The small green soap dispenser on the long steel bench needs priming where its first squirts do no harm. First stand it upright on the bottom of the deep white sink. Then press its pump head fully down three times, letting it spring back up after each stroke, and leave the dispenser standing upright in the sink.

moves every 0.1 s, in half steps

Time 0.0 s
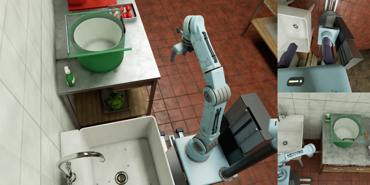C557 R570717453498600502582501557072e600710390

hold
B500496500
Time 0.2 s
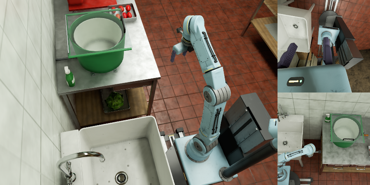C557 R570717453498600502582501557072e600710390

B500486500
B500472500
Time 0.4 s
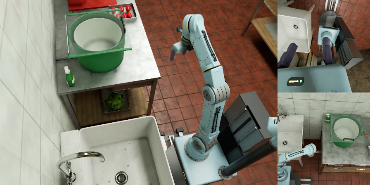C557 R569717456498600502582501557072e600710392

B499459500
B499449500
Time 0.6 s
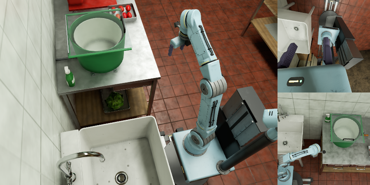C557 R567717466498600502582501557072e598710400

B500443500
B499441500
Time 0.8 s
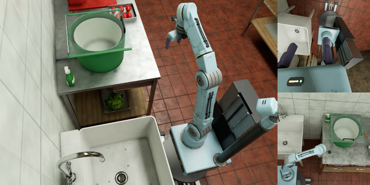C557 R564717478498600502582501557072e595710412

B499442500
B500448499
